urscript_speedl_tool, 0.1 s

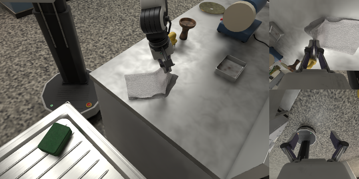R -723 467 282, 0 100 0, -100 0 -4, 96. L 142 465 488, 36 93 6, -92 37 -13, 4. Camera 566, 3 78 63, 100 -3 0

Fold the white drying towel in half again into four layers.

speedl(in_tool([0.000, 0.000, 0.000, 0.00, 0.00, 0.00]), a=5) # right
rq_move(0) # right
speedl(in_tool([0.003, 0.161, -0.108, 0.84, 0.02, -0.05]), a=5) # left
rq_move(238) # left
